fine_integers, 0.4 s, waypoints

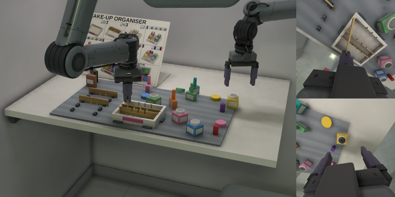R 257 -296 125, 0 0 -100, 0 -100 0, 94. L 201 149 97, 1 0 -100, 1 -100 0, 2. Base. Camera -1319 312 767, 90 -14 -40, -14 -99 3
25746,-29599,12548,31402,7,2,9400,20121,14939,9738,-31388,-110,-117,236,0,0,0

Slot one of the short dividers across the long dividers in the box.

25783,-29609,12554,31409,9,4,9400,18109,10270,9526,-30804,6240,-104,37,8,10,-2
